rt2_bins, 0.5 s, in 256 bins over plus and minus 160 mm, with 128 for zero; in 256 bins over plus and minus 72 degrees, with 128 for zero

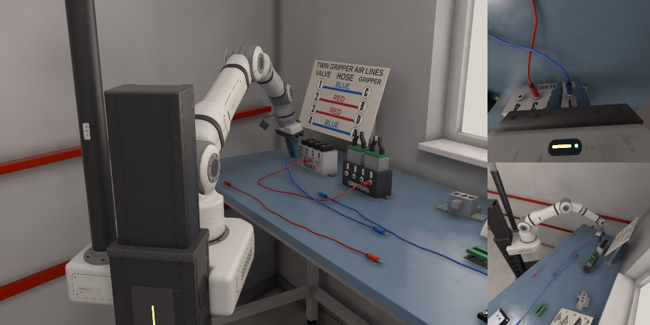R 787 -161 53, 17 -20 -97, 77 63 0, 24. Base. Camera -984 -328 539, 94 19 -28, 19 -98 -2

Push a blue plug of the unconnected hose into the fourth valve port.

0 81 125 168 128 129 153 199 128 128 128
